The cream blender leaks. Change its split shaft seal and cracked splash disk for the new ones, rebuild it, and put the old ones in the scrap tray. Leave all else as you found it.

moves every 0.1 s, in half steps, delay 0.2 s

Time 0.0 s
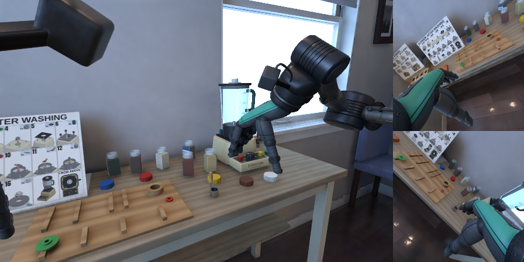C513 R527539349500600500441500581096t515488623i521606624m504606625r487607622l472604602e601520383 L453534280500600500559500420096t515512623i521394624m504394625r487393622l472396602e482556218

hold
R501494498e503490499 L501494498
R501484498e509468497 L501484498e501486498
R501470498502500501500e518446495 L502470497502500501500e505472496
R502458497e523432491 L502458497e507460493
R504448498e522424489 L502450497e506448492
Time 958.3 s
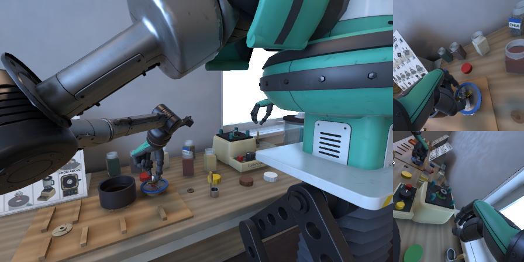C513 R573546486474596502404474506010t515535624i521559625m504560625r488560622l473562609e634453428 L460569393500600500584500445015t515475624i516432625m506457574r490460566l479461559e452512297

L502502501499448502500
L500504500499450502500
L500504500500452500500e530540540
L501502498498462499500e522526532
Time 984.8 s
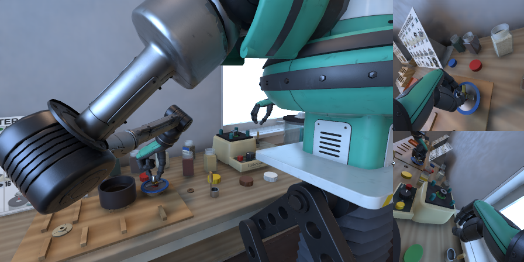C513 R573546486474596502404474506010t515535624i521559625m504560625r488560622l473562609e633453429 L461570393500600500590500456003t516466624i516440625m507455564r490458557l478459552e453516301

L500502500501546498500t500488496i502512496r499499499
L498500499501546498500
L498500499500544500500
L500500500500544500500
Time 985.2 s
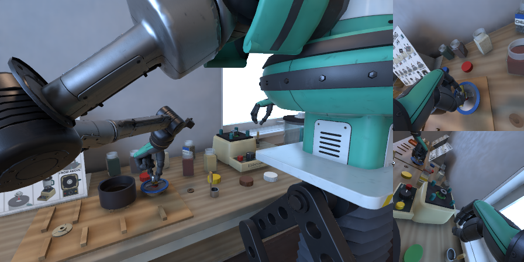C513 R573546486474596502404474506010t515535624i521559625m504560625r488560622l473562609e633453429 L461571393500600499574500433002t516465624i516440625m507455563r490457556l478458551e448505297

L500500500501546498500
L500500500501546498500t499491497i501509497
L500502500501544498500t499492498i501508498
L500502500500544500500t499490497i501509497
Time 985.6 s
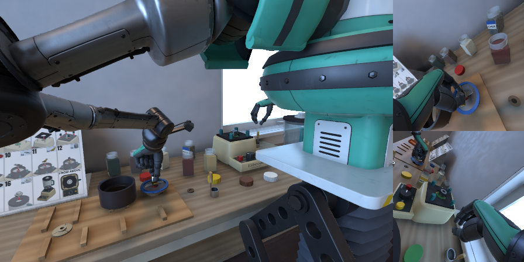C513 R573546486474596502404474506010t515535624i521559625m504560625r488560622l473562609e633453429 L461571392500600499549499413002t516465624i516440625m507455563r489457556l478458551e443493295

L498500499500546500500t500489497i502510497
L498500499498546499500t500488496i502511496
L497502501499546497500
L499502502501544498500
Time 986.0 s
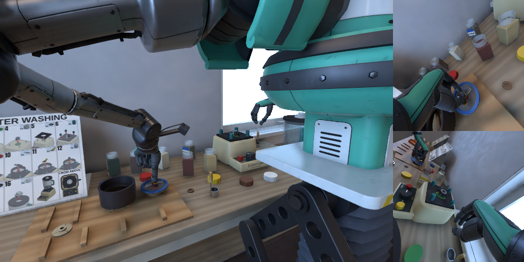C513 R573546486474596502404474506010t515535624i521559625m504560625r488560622l473562609e633453429 L461571392500600499520499402002t515465624i516441625m507455563r489457556l478458551e441485296

L500500500501544498500i501510497
L498500499500544500500
L499500502500546500500
L499502502500546500500
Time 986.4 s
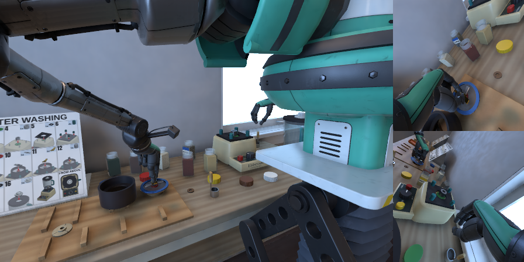C513 R573546486474596502404474506010t515535624i521559625m504560625r488560622l473562609e633453429 L461571392500600499488499401002t515465624i516441625m507455563r489457556l478458551e440482296

L499502502500546500500
L499502502498546499500
L499502502499546497500
L499502502499546497500
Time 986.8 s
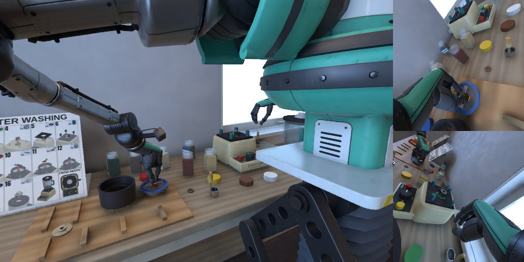C513 R573546486474596502404474506010t515535624i521559625m504560625r488560622l473562609e633453429 L460571392499600499458499409002t516465624i516441625m507455563r489457556l478458551e440485297

L501500503500546500500
L502502501500546500500
L502502501498546499500
L500500500498546499500
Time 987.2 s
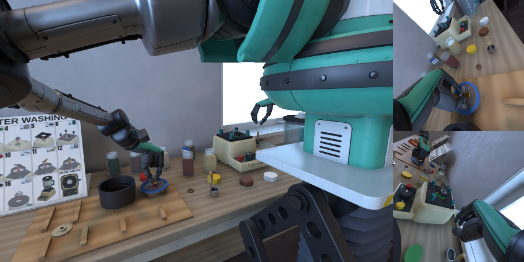C513 R573546486474596502404474506010t515535624i521559625m504560625r488560622l473562609e633453429 L460571392499600500432499427002t516465624i516441625m507455563r489457556l478458551e441492300

L501500503498548499500
L502502501498548499500
L502502501498546499500
L502500501500546500500
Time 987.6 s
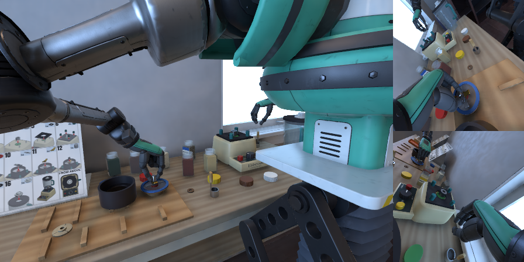C513 R573546486474596502404474506010t515535624i521559625m504560625r488560622l473562609e633453429 L460571392500600500412500452002t516465624i516441625m507455563r489457556l478458551e443499305

L502500501500546500500
L502502501498546499500
L502502501497542501500
L503500502497532501500
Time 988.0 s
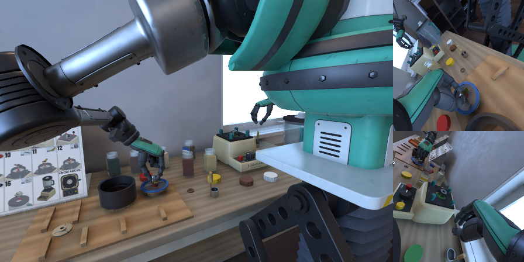C513 R573546486474596502404474506010t515535624i521559625m504560625r488560622l473562609e633453429 L460571392500600500402500482002t516465624i516441625m507455563r489457556l478458551e444504312

L503500502499522502500
L502500501500512500500
hold
Lt498488496
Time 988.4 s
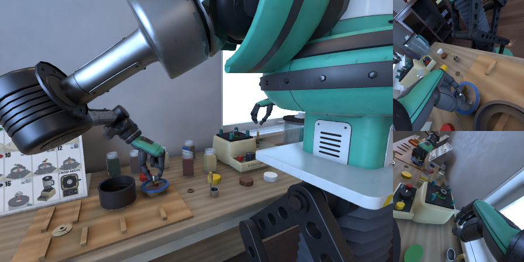C513 R573546486474596502404474506010t515535624i521559625m504560625r488560622l473562609e633453429 L460571392500600500400500502002t516465624i516441625m507455563r489457556l478458551e445506316

hold
hold
L503502499
hold
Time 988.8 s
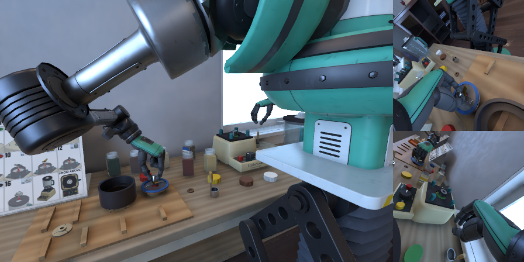C513 R573546486474596502404474506010t515535624i521559625m504560625r488560622l473562609e633453429 L460571392500600500400500502002t516465624i516441625m507455563r489457556l478458551e445506316

L501502498
hold
hold
Lt499491497i502508497
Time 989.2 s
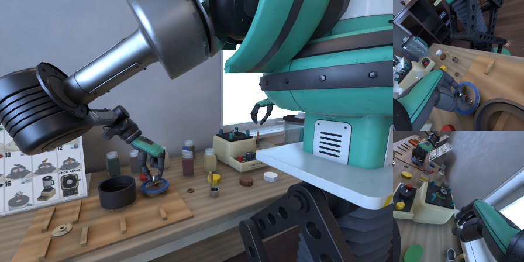C513 R573546486474596502404474506010t515535624i521559625m504560625r488560622l473562609e633453429 L460571392500600500400500502002t515465624i516441625m507455563r489457556l478458551e445506316

Lt500497499i501503499
Lt500501500i500499500
Lt500501500i499499500
Lt500501500i499498500
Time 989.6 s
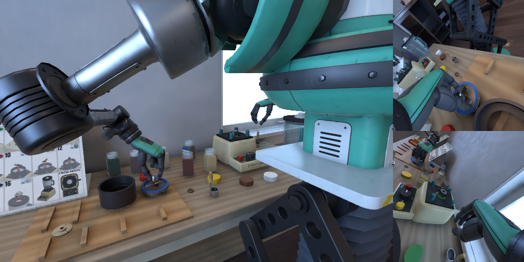C513 R573546486474596502404474506010t515535624i521559625m504560625r488560622l473562609e633453429 L460571392500600500400500503004t515467624i516440625m507455563r489457556l478458551e445506316

Lt500502500i500497500
Lt500506500i500494500m500500502r500501501l500501501
Lt500507500i500494500m500499504r500500503l500500503
Li499496500m500502507r500501504l500501504
Lm500501504r501503505l501502505
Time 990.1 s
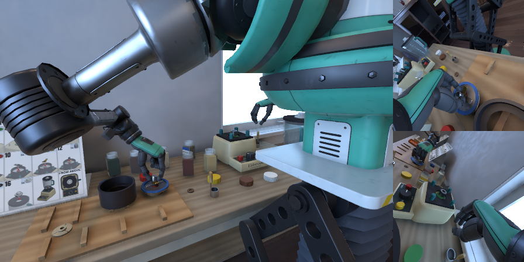C513 R573546486474596502404474506010t515535624i521559625m504560625r488560622l473562609e633453429 L460571392500600500400500503011t515471624i516435625m507455564r490457557l478458552e445506316

Lm500502505r500502505
L502496501r500501505l501500502
L502492501m499501503l500500502
L500488500500494500500m499500502r500500502
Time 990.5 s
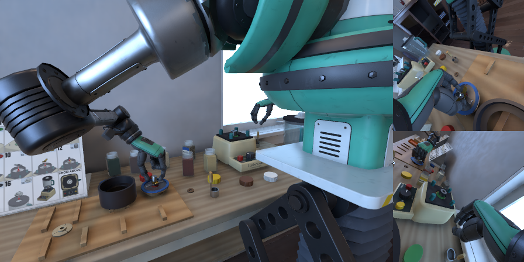C513 R573546486474596502404474506010t515535624i521559625m504560625r488560622l473562609e633453429 L460571392500600500400500503015t515474624i515432625m507457571r490460563l478460557e445506316

L499490497500484500500m500499502
L501494498500470500500l501500501
L500496500500458500500m500499501
L500498500500450500500l501501501
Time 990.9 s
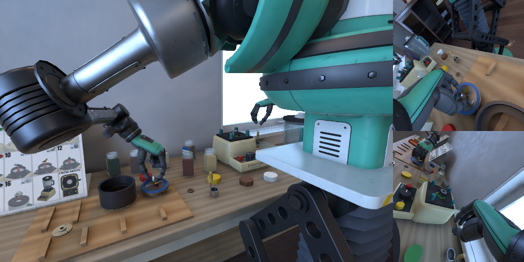C513 R573546486474596502404474506010t515535624i521559625m504560625r488560622l473562609e633453429 L460569392500600499400500495015t515475624i515432625m506457573r490460566l478460559e444505313

L498500499500448500500
L500500500500446500500
L500498500500446500500
L501498498500446500500
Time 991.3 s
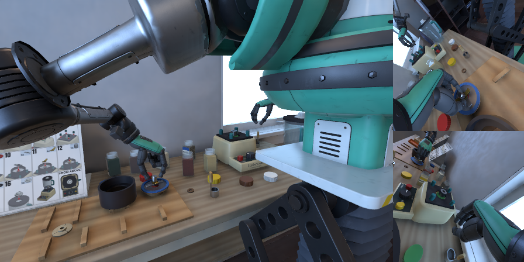C513 R573546486474596502404474506010t515535624i521559625m504560625r488560622l473562609e633453429 L460569392500600499408499462015t515475624i515432625m506457574r490460566l479461560e443499305

L501500498502448501500
L500500500502448501500
L500500500502446501500
L500500500500446500500
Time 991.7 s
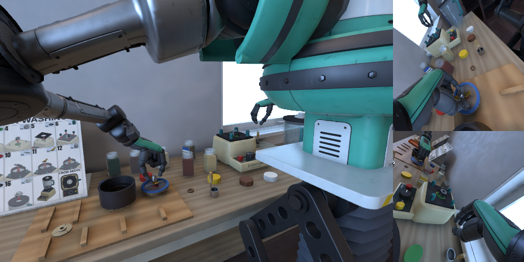C513 R573546486474596502404474506010t515535624i521559625m504560625r488560622l473562609e633453429 L461569391500600499428499430015t515475624i515432625m506457574r490460566l479461560e441491299

L501500498500446500500
L500500500500446500500
L500500500500446500500
L502498501500448500500
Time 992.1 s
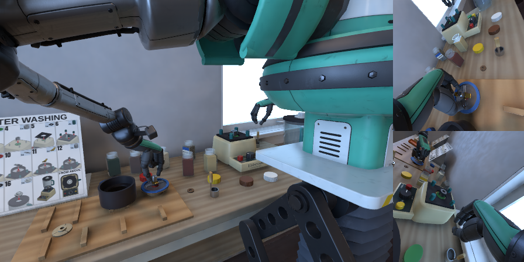C513 R573546486474596502404474506010t515535624i521559625m504560625r488560622l473562609e633453429 L461569391500600499459499409015t515475624i515432625m506457574r490460566l479461560e440482297

L502498501500448500500
L501498503502446501500
L500500500502444501500
L497498501502444501500
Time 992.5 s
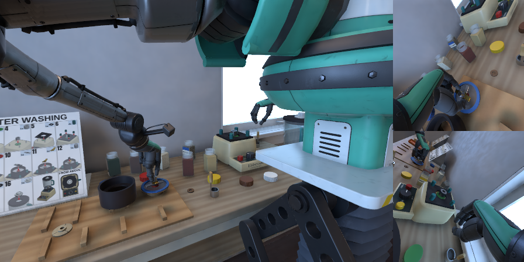C513 R573546486474596502404474506010t515535624i521559625m504560625r488560622l473562609e633453429 L461569392500600498494498400015t515475624i515432625m506457574r490460566l479461560e440481296

L497498501500446500500
L500500500500446500500
L500500500499446502500e512556504
L500500500499446502500
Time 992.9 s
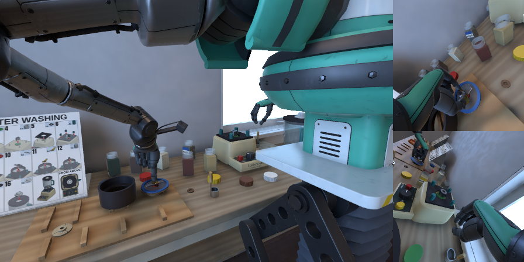C513 R573546486474596502404474506010t515535624i521559625m504560625r488560622l473562609e633453429 L461569392501600499532499405015t515475624i515432625m506457574r490460566l479461560e441487295

L502500501499446502500
L502500501500446500500
L502502501500446500500
L500502500499446502500
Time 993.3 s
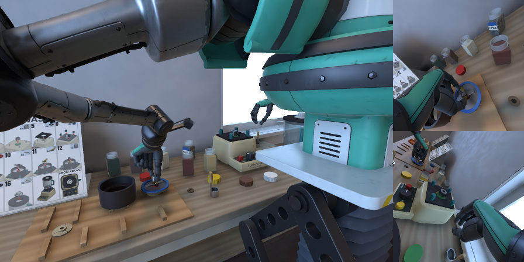C513 R573546486474596502404474506010t515535624i521559625m504560625r488560622l473562609e634453428 L461569392500600500565499424015t515475624i515432625m506457574r490460566l479461560e445500297

L500500500499448502500
L500500500499448502500
L500502500499448502500
L501504498497448501500
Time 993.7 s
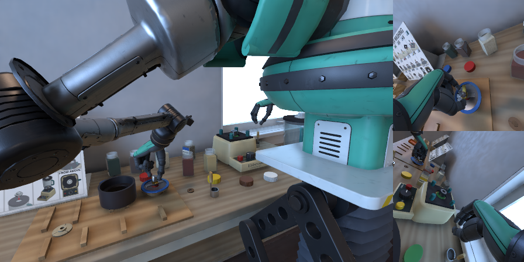C513 R573546486474596502404474506010t515535624i521559625m504560625r488560622l473562609e634453428 L461569392500600500588500453015t515475624i515432625m506457574r490460566l479461560e452514302

L500502500500452500500e530544538
L502502501500462500500e522530532
L500500500499476502500
hold
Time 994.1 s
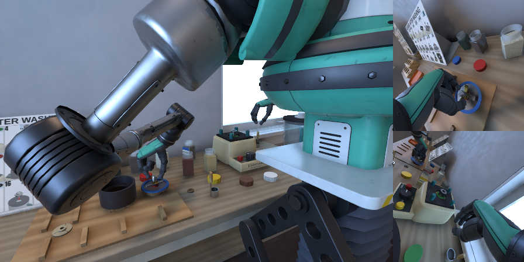C513 R573546486474596502404474506010t515535624i521559625m504560625r488560622l473562609e634453428 L461569393500600500599500486015t515475624i515432625m506457574r490460566l479461560e458523308

L500500500498496499500
hold
L500500500500500500500
hold
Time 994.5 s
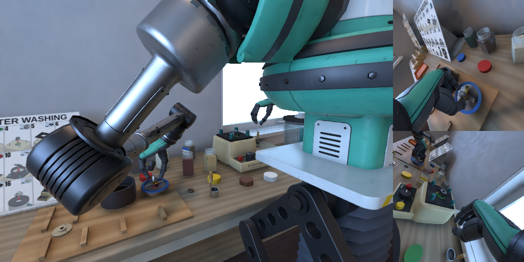C513 R573546486474596502404474506010t515535624i521559625m504560625r488560622l473562609e634453428 L461569393500600499600500494015t515475624i515432625m506457574r490460566l479461560e459524310

hold
hold
L500500500t500496500i500504500
L501502503
L501504503i500504500
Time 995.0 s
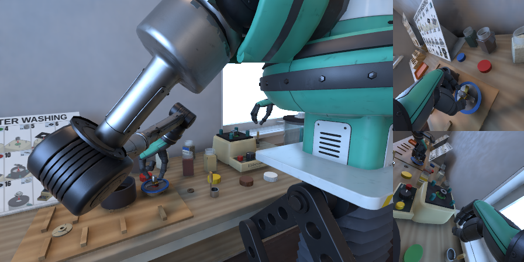C513 R573546486474596502404474506010t515535624i521559625m504560625r488560622l473562609e634453428 L461570393500600500600500494014t515474624i515433625m506457574r490460566l479461560e459524310

Lt499497500i500504500
L500500500500504500500i500504500
L500498500500510500500t500497500i501504500
L500500500500522500500t500497500i500499500
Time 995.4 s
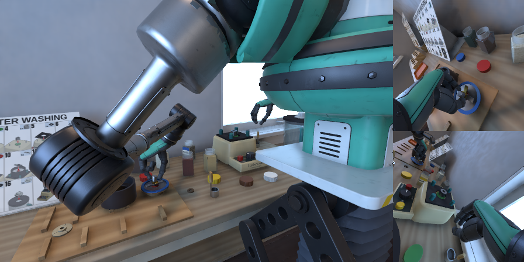C513 R573546486474596502404474506010t515535624i521559625m504560625r488560622l473562609e634453428 L461570393500600499600500493007t515469624i515437625m506457574r490460566l479461560e459525310

L500500500500536500500t500497501i500499500
L501500498500546500500t500497500
L498498499501552498500t500498499i500503499
L498500499501554498500t501491497i501511497m500500498r500500498l500499498
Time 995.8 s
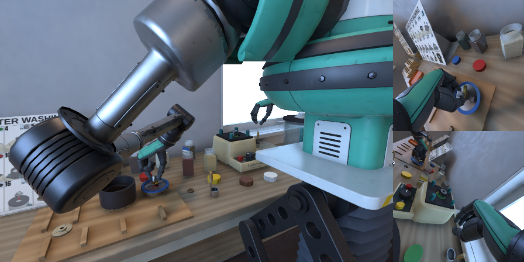C513 R573546486474596502404474506010t515535624i521559625m504560625r488560622l473562609e634453428 L461570393500600499596500471005t515467625i516437625m506456574r490460566l479461560e455519305

L500500500501554498500t502484494i503517494m500500497r500500497l500500497
L501500498500554500500t501482493i503518493m500500497r500500497l501500497
L501500498500554500500t501482493m500500497r500500497l501500497
L498498499501554498500m500500497r500500497
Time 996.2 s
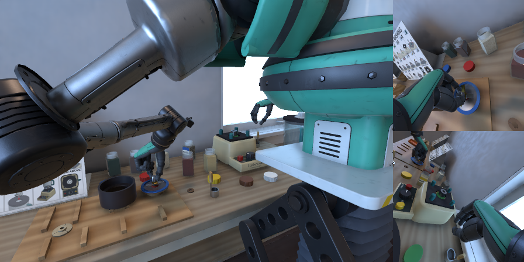C513 R573546486474596502404474506010t515535624i521559625m504560625r488560622l473562609e633453429 L461570393500600499578500438002t516465624i516440625m506456572r490460563l479461557e448508299

L500498500501552498500t501483494m500500497r500500497l500500498
L500500500501552498500m500500497r500500497l500500498
L500500500501554498500
L498500499501554498500m500500497r500499498l500499498
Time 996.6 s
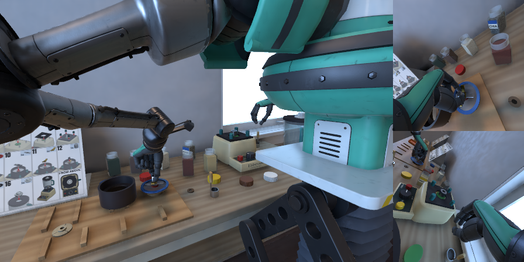C513 R573546486474596502404474506010t515535624i521559625m504560625r488560622l473562609e634453428 L461571392500600499550499414002t516465624i516440625m506456568r490460560l479461554e443494296

L498500499500554500500
L498500499500552500500i503517494m500500497r500499498
L498500499498552499500
L498500499499554497500m500499498r500499499l500499499
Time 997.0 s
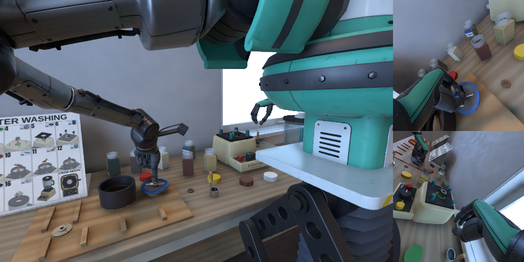C513 R573546486474596502404474506010t515535624i521559625m504560625r488560622l473562609e634453428 L461571392499600499515499401002t516465624i516440625m507456565r490459557l479460552e441484296

L498500499501554498500
L498502499501554498500
L498502499500554500500r499499499
L500500500500554500500
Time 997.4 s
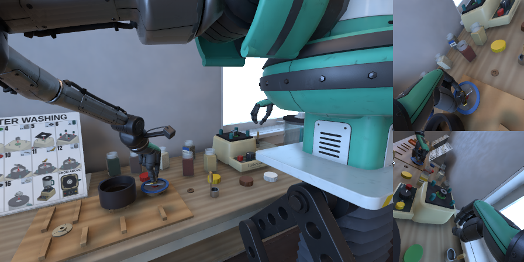C513 R573546486474596502404474506010t515535624i521559625m504560625r488560622l473562609e634453428 L460571392500600499478499403002t516465624i516440625m507455563r490458557l478459551e440482297

L501500498500554500500
L501502498498554499500
L501502498498554499500
L501502498500554500500
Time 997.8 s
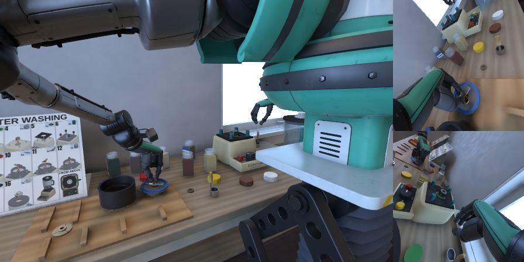C513 R573546486474596502404474506010t515535624i521559625m504560625r488560622l473562609e634453428 L460571392500600499444499417002t516465624i516440625m507455563r490458556l478459551e440487298

L501502498500556500500
L501500498500556500500
L500500500498554499500
L500502500498554499500
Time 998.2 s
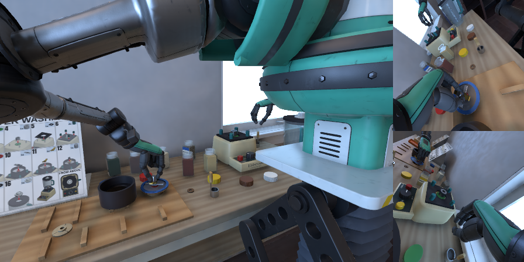C513 R573546486474596502404474506010t515535624i521559625m504560625r488560622l473562609e634453428 L460571392500600500417500444002t515465624i516441625m507455563r490458556l478459551e442496303

L500502500500554500500
L501502498500552500500
L501500498499550502500
L501500498499544502500
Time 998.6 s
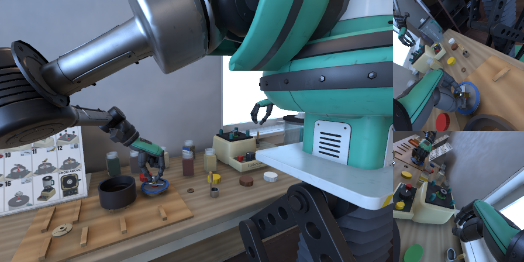C513 R573546486474596502404474506010t515535624i521559625m504560625r488560622l473562609e634453428 L460571392500600500402500479002t515465624i516441625m507455563r490458556l478459551e443503310

L500500500499532502500
L500502500498518499500t500489496i502511496r500499500
Lt500494498i501506498
hold
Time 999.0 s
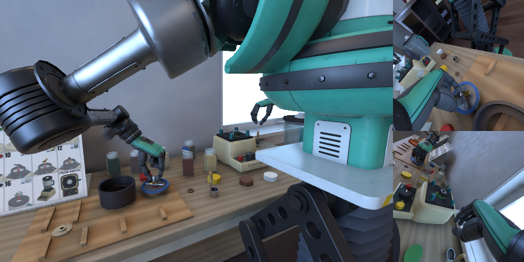C513 R573546486474596502404474506010t515535624i521559625m504560625r488560622l473562609e634453428 L460571392500600499400500502002t515465624i516441625m507455563r490458556l478459551e445506316

Lt500491498i501508498
Lt501489497i502511497
Lt501487496i502512496
Lt501485495i502514495
L500500500t501488496i501511496
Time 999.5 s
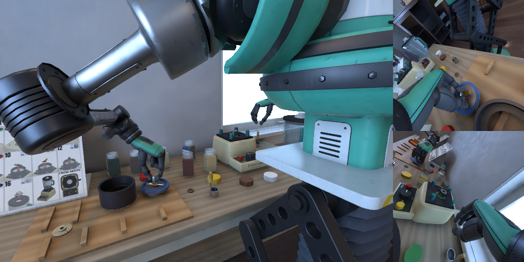C513 R573546486474596502404474506010t515535624i521559625m504560625r488560622l473562609e634453428 L460571392500600499400500503002t515465624i516441625m507455563r490457556l478459551e445506317

Lt500496499i500504499
Lt500501500i500499500
Lt500502500i500499500
Lt500502500i500498500
Lt500502500i500498500
Lt500505500i500494500m500500502r500501501l500501501
Lt500506500r500500503l500501504
Lm500501507r500501504l500501503
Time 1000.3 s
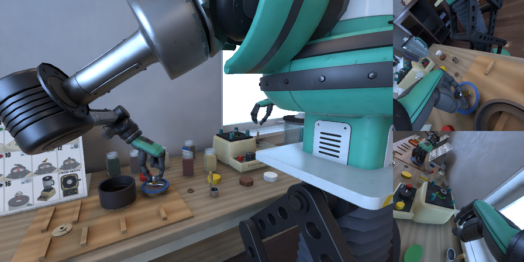C513 R573546486474596502404474506010t515535624i521559625m504560625r488560622l473562609e634453428 L460571392500600499400500503007t515469624i516438625m507455563r490457556l478459551e445506317

Li499498500m500500506r500503504l501501506
L500498500m500500506r500503504
L500496500m500500502r500501503l501501504
L500492500m500500502r500500502
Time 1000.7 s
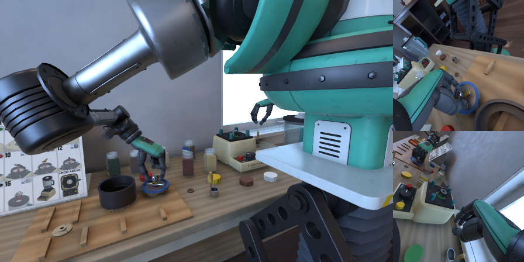C513 R573546486474596502404474506010t515535624i521559625m504560625r488560622l473562609e634453428 L460571392500600499400500503015t515474624i515432625m507456570r490460561l478461557e445506317

L500490500500492500500m499500502r500500502
L500490500500484500500r500500502
L501494498500470500500m500500502
L501498498500458500500r500499501
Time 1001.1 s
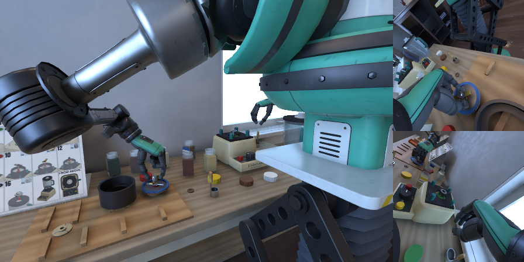C513 R573546486474596502404474506010t515535624i521559625m504560625r488560622l473562609e633453429 L460570392500600499400500499015t515474624i515432625m506456572r490461564l479461559e444505315

L500498500500450500500m500500501
L498498499502448501500
L498498499502448501500
L501500498500448500500
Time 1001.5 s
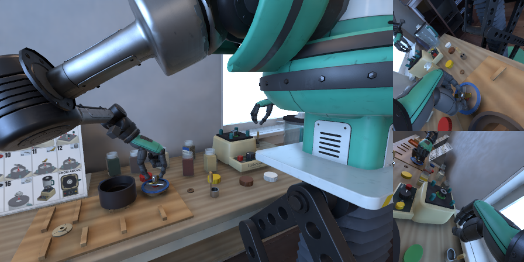C513 R573546486474596502404474506010t515535624i521559625m504560625r488560622l473562609e634453428 L460569392500600499405500470015t515474624i515432625m506456574r490460566l479461559e443501307

L500500500500446500500
L501500498500446500500
L500500500502446501500
L500500500502448501500
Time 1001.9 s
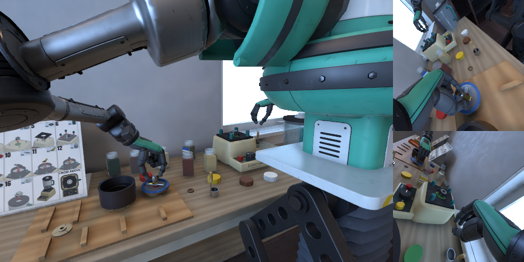C513 R573546486474596502404474506010t515535624i521559625m504560625r488560622l473562609e633453429 L460569391500600499425499434015t515474624i515432625m506456574r490460566l479461559e441493300

L500500500500446500500
L500498500500446500500
L501500498500446500500
L503500499500448500500
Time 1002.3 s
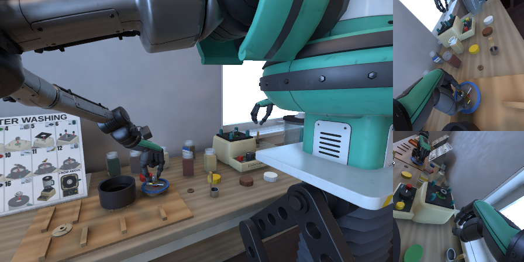C513 R573546486474596502404474506010t515535624i521559625m504560625r488560622l473562609e633453429 L460569391500600499451499413015t515474624i515432625m506456574r490460566l479461559e440484297

L503500499500446500500
L502500501502446501500
L502500501502446501500
L500498500500446500500
